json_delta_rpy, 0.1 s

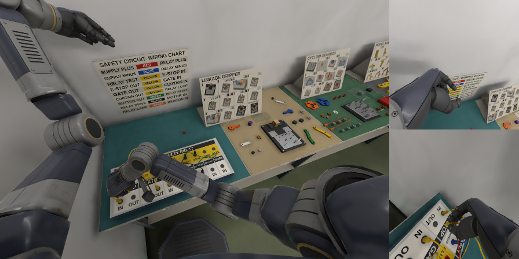R 312 214 133, 17 8 -98, -30 95 2, 3, tips 16 38 124, 23 54 125, 6 59 126, -10 43 56, -22 42 51. L 681 165 521, 10 -70 -71, -99 -14 0, 12, tips 15 -28 125, 15 -66 126, 7 -43 74, -10 -40 66, -21 -39 59. Base. Head -11 52. Camera 108 -13 708, 61 -12 -78, -19 -98 0

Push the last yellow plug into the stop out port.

{"right": {"position": {"x": -2.2, "y": 1.2, "z": -10.0}, "rotation": {"roll": -0.1, "pitch": 0.1, "yaw": 1.8}, "grip": 0.00}}
